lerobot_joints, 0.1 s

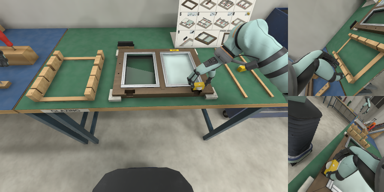R joints 57 63 -27 97 141 -112 -9, 482 -237 67, -12 -9 -99, 0 100 -9, 39, tips 13 12 104, 18 63 105, 4 64 105. L joints 68 123 -46 122 119 -64 47, 443 403 203, 0 0 -100, -100 0 0, 24, tips 13 -21 105, 17 -58 105, 3 -58 105. Torso joints 177. Base. Camera 183 -2 431, 56 -2 -83, -3 -100 1
{"right_j1.pos": 57.5, "right_j2.pos": 62.9, "right_j3.pos": -27.5, "right_j4.pos": 97.5, "right_j5.pos": 141.5, "right_j6.pos": -112.0, "right_j7.pos": -8.5, "right_grip.pos": 48, "right_thumb_x.pos": 13.0, "right_thumb_y.pos": 12.0, "right_thumb_z.pos": 104.4, "right_index_x.pos": 17.9, "right_index_y.pos": 63.1, "right_index_z.pos": 105.1, "right_middle_x.pos": 4.0, "right_middle_y.pos": 63.7, "right_middle_z.pos": 105.5, "left_j1.pos": 67.7, "left_j2.pos": 123.2, "left_j3.pos": -46.0, "left_j4.pos": 121.6, "left_j5.pos": 118.9, "left_j6.pos": -63.8, "left_j7.pos": 46.6, "left_grip.pos": 30, "left_thumb_x.pos": 12.5, "left_thumb_y.pos": -21.0, "left_thumb_z.pos": 104.5, "left_index_x.pos": 17.2, "left_index_y.pos": -58.0, "left_index_z.pos": 105.3, "left_middle_x.pos": 3.4, "left_middle_y.pos": -57.7, "left_middle_z.pos": 105.2, "t1.pos": 176.8, "forward.pos": 0.0, "left.pos": 0.0, "turn_left.pos": 0.0}

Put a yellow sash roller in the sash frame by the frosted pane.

{"right_j1.pos": 55.9, "right_j2.pos": 62.7, "right_j3.pos": -26.9, "right_j4.pos": 98.2, "right_j5.pos": 140.4, "right_j6.pos": -110.8, "right_j7.pos": -9.1, "right_grip.pos": 30, "right_thumb_x.pos": 13.8, "right_thumb_y.pos": 29.3, "right_thumb_z.pos": 101.5, "right_index_x.pos": 16.9, "right_index_y.pos": 52.5, "right_index_z.pos": 103.1, "right_middle_x.pos": 4.1, "right_middle_y.pos": 56.2, "right_middle_z.pos": 103.7, "left_j1.pos": 67.7, "left_j2.pos": 123.2, "left_j3.pos": -46.0, "left_j4.pos": 121.6, "left_j5.pos": 118.9, "left_j6.pos": -63.7, "left_j7.pos": 46.6, "left_grip.pos": 30, "left_thumb_x.pos": 12.6, "left_thumb_y.pos": -20.9, "left_thumb_z.pos": 104.5, "left_index_x.pos": 17.2, "left_index_y.pos": -57.9, "left_index_z.pos": 105.3, "left_middle_x.pos": 3.4, "left_middle_y.pos": -58.3, "left_middle_z.pos": 105.1, "t1.pos": 176.8, "forward.pos": -0.1, "left.pos": 0.2, "turn_left.pos": 0.0}
